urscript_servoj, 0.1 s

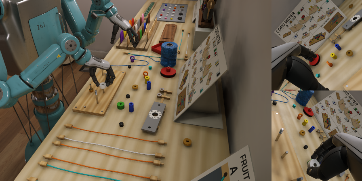R joints 32 31 -37 124 35 -84 18, 437 -116 117, 0 0 -100, 82 57 0, 21, tips 15 28 125, 21 63 126, 4 66 126. L joints 25 -4 -17 132 -10 -115 11, 437 142 181, 0 0 -100, -100 0 0, 96, tips 15 12 123, 21 -106 124, 4 -106 125. Torso joints 325. Base. Camera 814 -808 643, -26 77 -59, 95 31 -1
servoj([0.5665, 0.5472, -0.6431, 2.1610, 0.6073, -1.4683, 0.3112]) # right
rq_move(199) # right
set_thumb([0.015, 0.028, 0.125]) # right
set_index([0.021, 0.063, 0.126]) # right
set_middle([0.004, 0.066, 0.126]) # right
servoj([0.4313, -0.0691, -0.2967, 2.3064, -0.1736, -2.0055, 0.1880]) # left
rq_move(0) # left
set_thumb([0.015, 0.012, 0.123]) # left
set_index([0.021, -0.106, 0.124]) # left
set_middle([0.004, -0.106, 0.125]) # left
set_torso([0.325])
set_base([0.000, 0.000, 0.0000])

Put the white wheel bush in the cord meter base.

servoj([0.5641, 0.4832, -0.7047, 2.1908, 0.5270, -1.5147, 0.3670]) # right
rq_move(238) # right
set_thumb([0.015, 0.038, 0.123]) # right
set_index([0.020, 0.058, 0.124]) # right
set_middle([0.004, 0.062, 0.124]) # right
